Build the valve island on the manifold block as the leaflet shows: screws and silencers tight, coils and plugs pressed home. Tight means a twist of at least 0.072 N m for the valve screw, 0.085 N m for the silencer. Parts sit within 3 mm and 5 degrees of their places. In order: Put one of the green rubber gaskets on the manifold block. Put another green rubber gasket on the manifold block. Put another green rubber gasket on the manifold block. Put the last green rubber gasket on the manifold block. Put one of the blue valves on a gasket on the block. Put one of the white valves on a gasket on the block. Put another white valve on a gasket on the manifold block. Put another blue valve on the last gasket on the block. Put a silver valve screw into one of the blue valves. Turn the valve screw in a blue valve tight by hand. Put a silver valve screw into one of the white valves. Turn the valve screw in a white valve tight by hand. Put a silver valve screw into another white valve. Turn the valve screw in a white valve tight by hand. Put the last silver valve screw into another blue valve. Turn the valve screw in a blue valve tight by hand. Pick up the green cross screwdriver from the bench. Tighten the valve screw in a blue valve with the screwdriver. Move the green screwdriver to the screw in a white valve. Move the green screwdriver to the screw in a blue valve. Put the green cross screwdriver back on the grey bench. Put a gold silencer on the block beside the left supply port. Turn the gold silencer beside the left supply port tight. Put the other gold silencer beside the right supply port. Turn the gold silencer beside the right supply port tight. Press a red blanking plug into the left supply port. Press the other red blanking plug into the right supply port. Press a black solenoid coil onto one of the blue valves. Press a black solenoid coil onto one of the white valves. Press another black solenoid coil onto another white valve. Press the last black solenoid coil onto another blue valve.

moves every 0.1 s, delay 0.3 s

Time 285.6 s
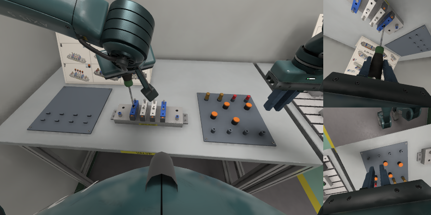C548 R578572314500600500400500507015e631529263 L475559336473571565408502460032e419495295 E500548

L500505500499516500500
L500505501499517500500
L500505501499517500500
L500505500499516500500e480508490
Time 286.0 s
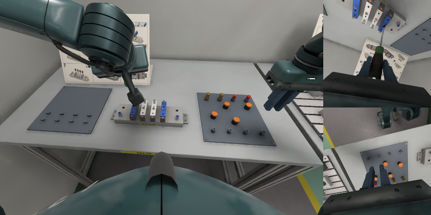C548 R578572314500600500400500507015e631529263 L476559336488571569402502481032e411497292 E500548

L500505500499516500500e480508489
L500505500499516501500
L500505500499516501500
L500505500499516501500
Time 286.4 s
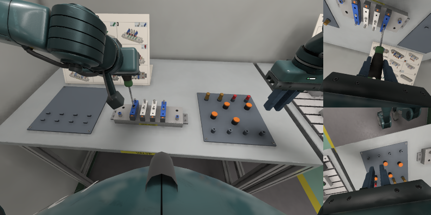C548 R578572314500600500400500507015e631529263 L476559336506571570400503505032e401500288 E500548

L500505500499516501500
L500505500499516501500
L500505500499516501500
L500506500499517501500
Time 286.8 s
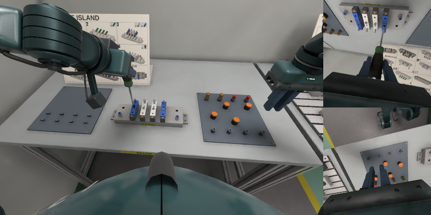C548 R578572314500600500400500507015e631529263 L476559336522571567404503529032e392505283 E500548

L499506500499517501500
L499506500499516501500e492507492
L500506500499516501500e494505494
L500506500499515502500
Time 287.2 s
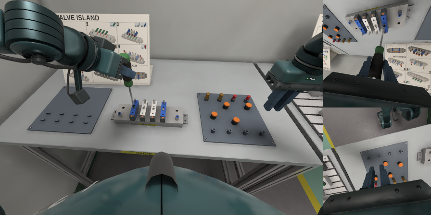C548 R578572314500600500400500507015e631529263 L477559336538571559414503552032e386510278 E500548

L499506500499509501500
hold
hold
hold
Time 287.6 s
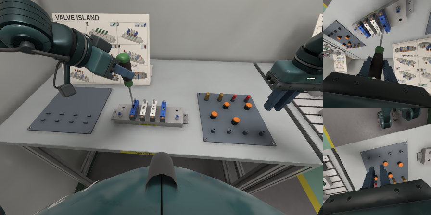C548 R578572314500600500400500507015e631529263 L477559336551571548429503571032e382513275 E500548

L500500500
L499495500499499502500
L499493501500491501500
L499495501500482500500
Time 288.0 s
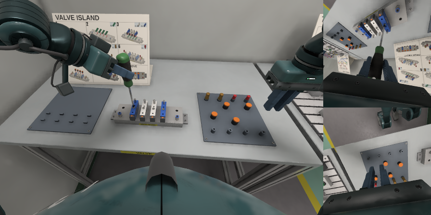C548 R578572314500600500400500507015e631529263 L477559335552571547431503572032e382513274 E500548

L500499500500476500500
L499500501500473500500
L499500501500472500500e525478515
L499499501500472500500
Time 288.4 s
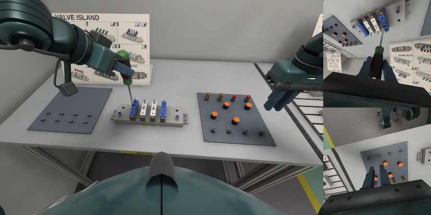C548 R578572314500600500400500507015e631529263 L476557336542572555419503558032e384510275 E500548

L499499500500472500500
L499500500500472499500
L499500500500472500500
L499500500500472500500
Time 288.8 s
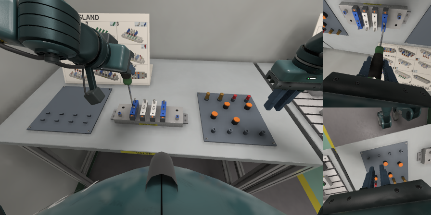C548 R578572314500600500400500507015e631529263 L476557336515572568402502520032e394501282 E500548

L499500499500473500500e538486513
L499501499500473500500
L499500499500473500500
L499500499500473500500
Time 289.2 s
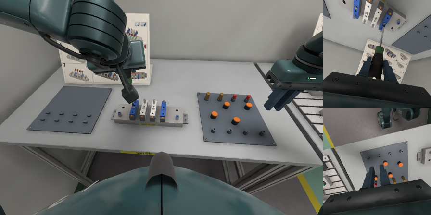C548 R578572314500600500400500507015e631529263 L476557336486572568402502478032e410494289 E500548

L499500499500473500500
L499500499500475500500
L500500499500484500500
hold
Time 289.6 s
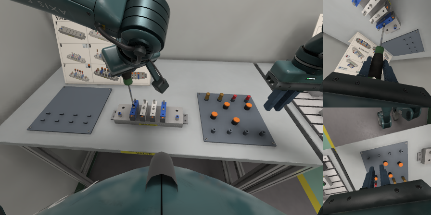C548 R578572314500600500400500507015e631529263 L475557336460572557420502441032e425491294 E500548

hold
hold
hold
L500501500501500500500
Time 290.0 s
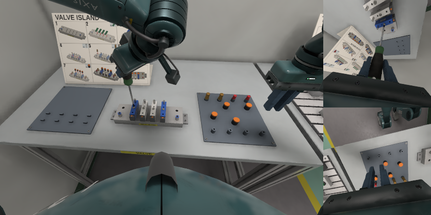C548 R578572314500600500400500507015e631529263 L475557335449572548433502426032e433492297 E500548

L499502500502500501500
L499504500
L500505500
L501504500
L500504500
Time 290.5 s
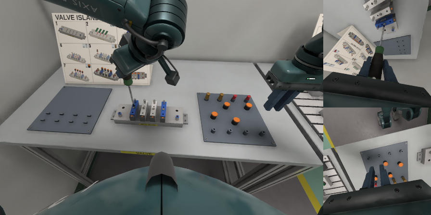C548 R578572314500600500400500507015e631529263 L475558336449571549433502426032e433492297 E500548

L500505501
hold
L500505501
hold
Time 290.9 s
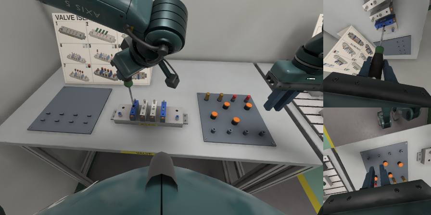C548 R578572314500600500400500507015e631529263 L475559336449570549433503426032e434492297 E500548

hold
L500505501499507500500e495498497
L500505501499514500500
L499505501500516499500
L499505501499516499500
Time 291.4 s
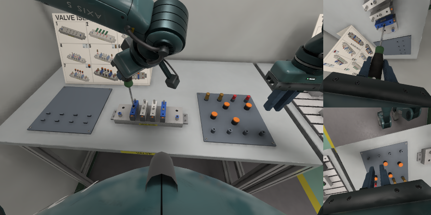C548 R578572314500600500400500507015e631529263 L475559336449570550432502427032e434492298 E500548

L500505502499516500500
L501505501499516500500
L500505501499517500500
L500505501499517500500
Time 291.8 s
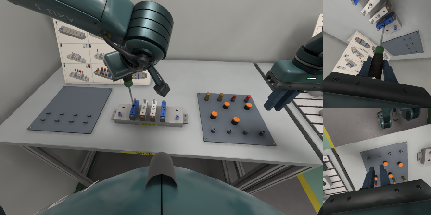C548 R578572314500600500400500507015e631529263 L475559336462570561416503445032e427491295 E500548

L500505501499516500500
L500505501499516500500
L500505501499516500500
L500505501499516500500
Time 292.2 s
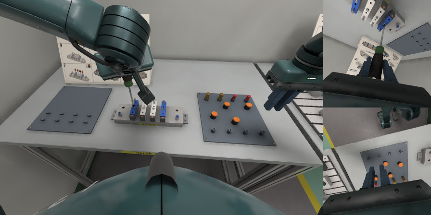C548 R578572314500600500400500507015e631529263 L475559336478570568406503467032e419492293 E500548

L500505501499517501500e478506491
L500505500499517501500
L500505500499516500500
L500505500499516501500
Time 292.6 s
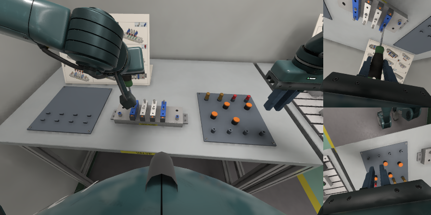C548 R578572314500600500400500507015e631529263 L476559336495570571400503491032e409494289 E500548

L500505500499516501500
L500505500499516501500
L499505500499517501500
L499505500499516501500
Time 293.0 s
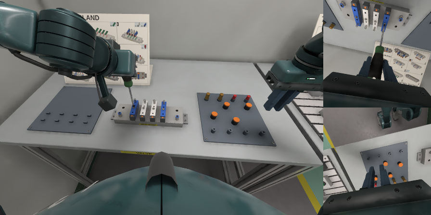C548 R578572314500600500400500507015e631529263 L476559336513570571401503515032e399498285 E500548

L499505500499509501500
hold
hold
hold
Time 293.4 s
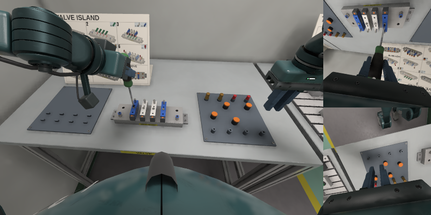C548 R578572314500600500400500507015e631529263 L476559336529569566407503537032e390504280 E500548

L499499501
L499494500499499501500e503492497
L499493501500491501500e511485502
L499495500500482501500
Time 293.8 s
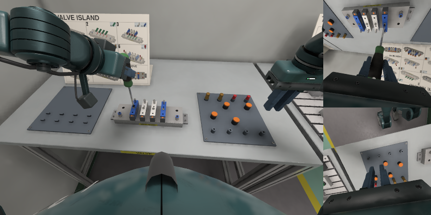C548 R578572314500600500400500507015e631529263 L476559336529570566407503538032e389504279 E500548

L500498500500476500500
L499500500500473500500
L499500500500473500500
L499499500500473500500
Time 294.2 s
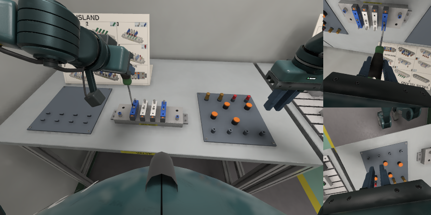C548 R578572314500600500400500507015e631529263 L476557336516571569402502520032e394499281 E500548

L499500500500472500500
L499501500500472500500e539489511
L499500499500473500500
L499499499500473500500
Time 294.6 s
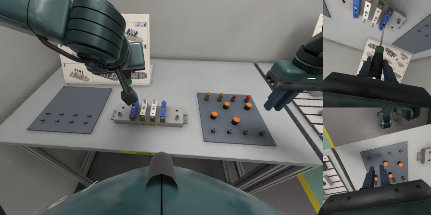C548 R578572314500600500400500507015e631529263 L475557336486571570402502479032e410492288 E500548

L499500499500473500500
L499501499500473500500
L499500499500473500500
L499500499500473500500e528499503
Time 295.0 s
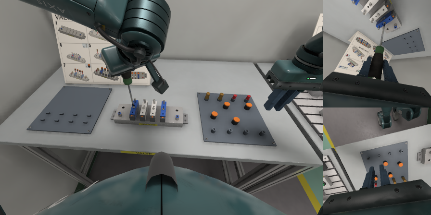C548 R578572314500600500400500507015e631529263 L475557336459571558420502441032e427489293 E500548

L500500499500473500500e529496500
L500500499500475500500
L500500499500485500500
L500500500500495500500
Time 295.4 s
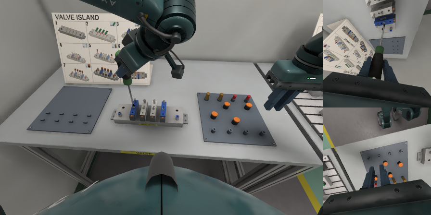C548 R578572314500600500400500507015e631529263 L474557335439570536451502413032e439490296 E500548

hold
hold
hold
L500501500501500501500
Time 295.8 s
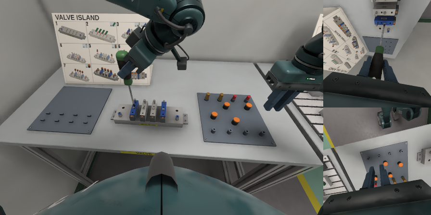C548 R578572314500600500400500507015e631529263 L474557335433570524468502405032e445491297 E500548

L500503500502499502500
L500504500
L500504500500500501500
L500504500
L500504500
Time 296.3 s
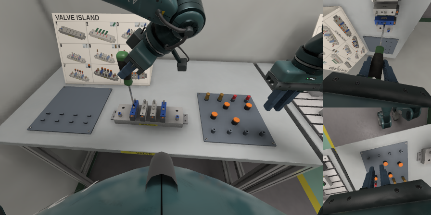C548 R578572314500600500400500507015e631529263 L474558335432569524469503405032e446491297 E500548

L500505500
L500505500
hold
hold
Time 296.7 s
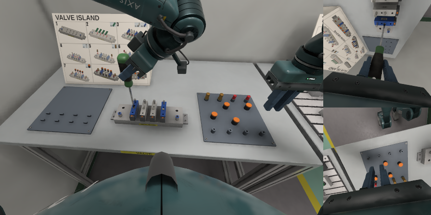C548 R578572314500600500400500507015e631529263 L474559335431568524469503405032e447492298 E500548

L500505501499507499500
L500505501500514499500
L499505501500516499500
L500505502499516499500e489494495
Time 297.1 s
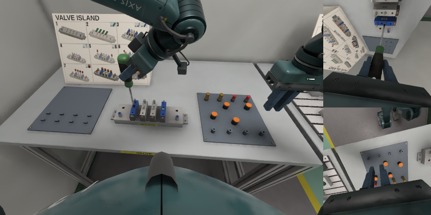C548 R578572314500600500400500507015e631529263 L475559335431568525469503405032e447492298 E500548

L500505502499516500500
L500505502500517500500
L500505501499516499500
L500505502499516499500
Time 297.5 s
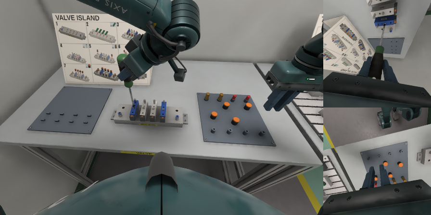C548 R578572314500600500400500507015e631529263 L475559335438568539449503414032e443489296 E500548

L500505501499517499500
L500505501499517499500
L500505501499516500500
L500505501499516500500
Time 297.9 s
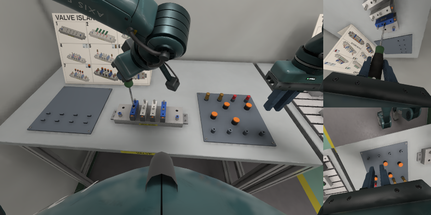C548 R578572314500600500400500507015e631529263 L475559336449568553430503429032e437487294 E500548

L500505501499516500500
L500505501499516500500
L500505501499516500500
L500505501499516500500e478502493
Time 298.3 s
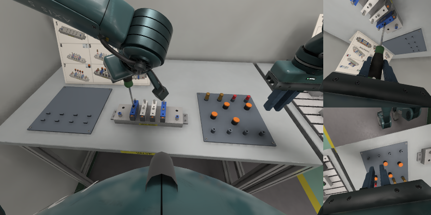C548 R578572314500600500400500507015e631529263 L475559336464568564414503448032e429486291 E500548

L500505501499517500500e477503492
L500505501499517500500
L500505501499516500500
L500505501499515500500
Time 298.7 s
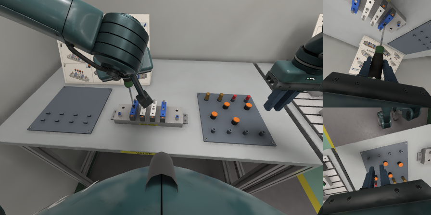C548 R578572314500600500400500507015e631529263 L475559336480568571405503470032e420487289 E500548

L500505501499510500500
hold
hold
L499500500
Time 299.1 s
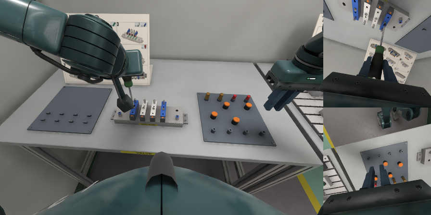C548 R578572314500600500400500507015e631529263 L476559336498567574400503494032e410489285 E500548

L499495500499499500500
L499493500499496501500
L500494500500493501500
L501498500500495500500
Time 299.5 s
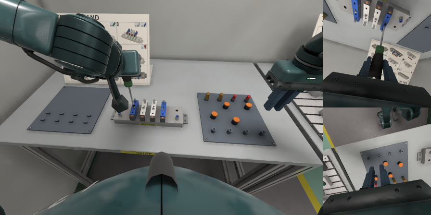C548 R578572314500600500400500507015e631529263 L476559336500568574400503497032e408490284 E500548

hold
hold
hold
L501501499501500500500
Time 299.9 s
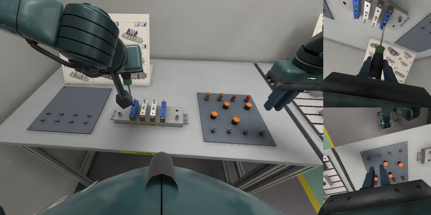C548 R578572314500600500400500507015e631529263 L476557336495568573401502490032e410488284 E500548

L502503499502500500500
L502504499
L500505499
L500505500
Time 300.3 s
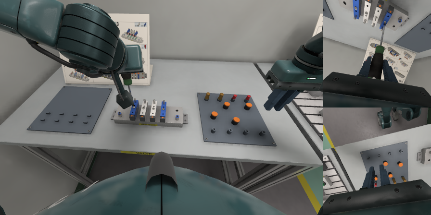C548 R578572314500600500400500507015e631529263 L476557336495568573401503490032e411488285 E500548

L500504500
L501504500
L500505500
hold
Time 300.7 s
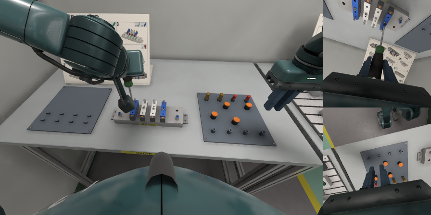C548 R578572314500600500400500507015e631529263 L476559335494567574401502490032e412488286 E500548

hold
hold
Le495512508
Le489525515
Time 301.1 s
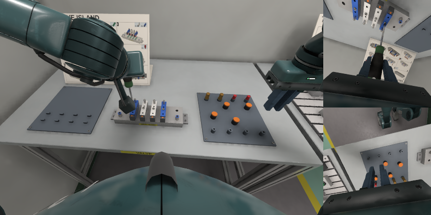C548 R578572314500600500400500507015e631529263 L476559336494566575401502490032e412488286 E500548

Le487532517
Le487534516
Le489535515
Le491535514
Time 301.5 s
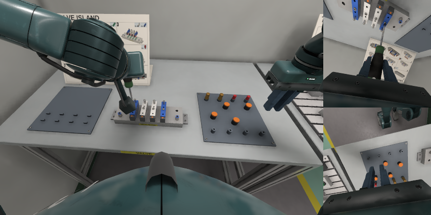C548 R578572314500600500400500507015e631529263 L476559335494566575401502490032e410493289 E500548

Le493535513
Le494536512
L499505501e493534509
L499505501499506499500e488525500
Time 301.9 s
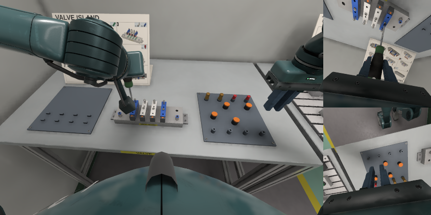C548 R578572314500600500400500507015e631529263 L476559335494566575400502490032e406506295 E500548

L500505501499513500500e481517492
L500505500499516500500e478512487
L500505500499516500500e477510485
L500505501499516500500e478508483
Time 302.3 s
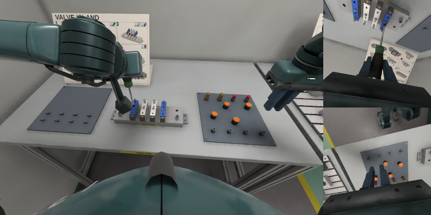C548 R578572314500600500400500507015e631529263 L476559335499567575400503496032e402519298 E500548

L500505500499516500500
L500505500499516500500
L500505500499517500500
L500505500499517501500
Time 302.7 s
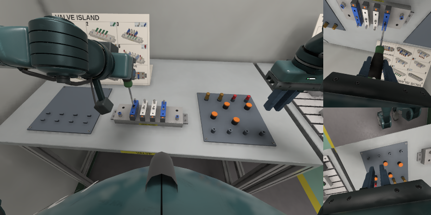C548 R578572314500600500400500507015e631529263 L476559335517566573402503520032e393522292 E500548

L500505500499516501500
L500505500498516501500
L500505500498516501500
L500505500499516501500
